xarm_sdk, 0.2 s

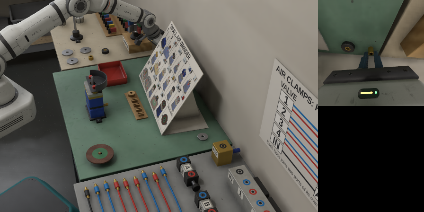R 845 -179 35, 42 -11 -90, 25 97 -1, 17. Base. Camera -528 -1378 1128, 59 52 -62, 67 -74 1
arm.set_servo_cartesian([844.9, -179.5, 34.6, -179.7, 25.7, 165.5])
arm.set_gripper_position(129)
base.move(0.0, 0.0, 0.0)

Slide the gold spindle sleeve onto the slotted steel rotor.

arm.set_servo_cartesian([844.8, -180.4, 41.2, -179.7, 25.7, 165.5])
arm.set_gripper_position(55)
base.move(0.2, 0.0, 0.0)
